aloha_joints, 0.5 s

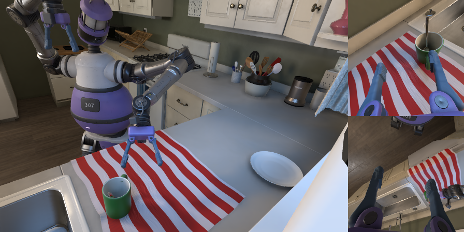R joints 149 -5 -107 56 151 -107 62, 373 49 1305, 0 0 -100, 0 100 0, 100. L joints -44 127 28 99 45 -39 90, 651 451 1033, 82 24 -52, 28 -96 0, 100. Torso joints 189. Camera 1100 587 1471, -87 -9 -49, -14 99 7
[-0.769, 2.222, 0.497, 1.729, 0.787, -0.677, 1.566, 1.00, 2.605, -0.088, -1.863, 0.984, 2.631, -1.866, 1.079, 1.00, 0.189]

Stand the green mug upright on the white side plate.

[-0.868, 2.351, 0.573, 1.684, 0.807, -0.647, 1.608, 1.00, 2.605, -0.088, -1.862, 0.985, 2.631, -1.865, 1.079, 1.00, 0.189]
